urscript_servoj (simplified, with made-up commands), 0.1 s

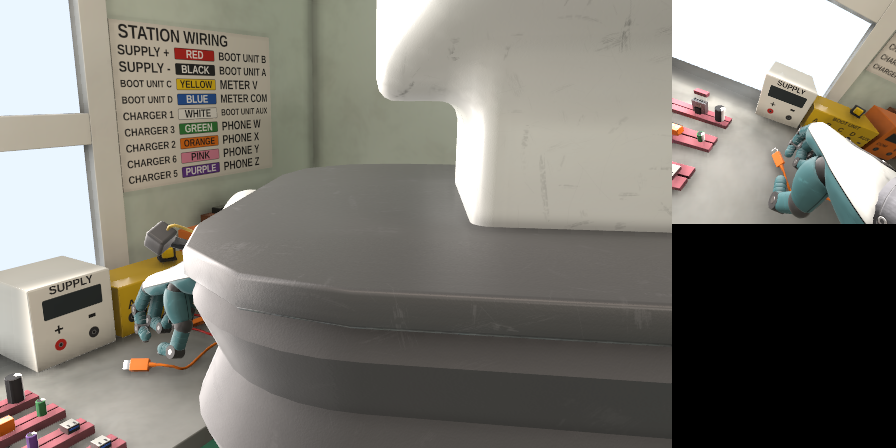R joints -19 12 111 -9 -50 51, 381 -309 38, 24 17 -96, 81 -57 11, 17, tips 17 24 106, 17 68 108, 6 44 74, -10 40 66, -21 39 60. Torso joints 434. Base. Camera 49 317 361, 14 -96 -23, -99 -15 0
servoj([-0.3265, 0.2084, 1.9328, -0.1537, -0.8648, 0.8905])
rq_move(209)
set_thumb([0.017, 0.024, 0.106])
set_index([0.017, 0.068, 0.108])
set_middle([0.006, 0.044, 0.074])
set_ring([-0.010, 0.040, 0.066])
set_little([-0.021, 0.039, 0.060])
set_torso([0.434])
set_base([0.000, 0.000, 0.0000])

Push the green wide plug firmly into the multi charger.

servoj([-0.3286, 0.2108, 1.9387, -0.1589, -0.8714, 0.9031])
rq_move(220)
set_thumb([0.017, 0.025, 0.106])
set_index([0.017, 0.066, 0.107])
set_little([-0.021, 0.039, 0.059])
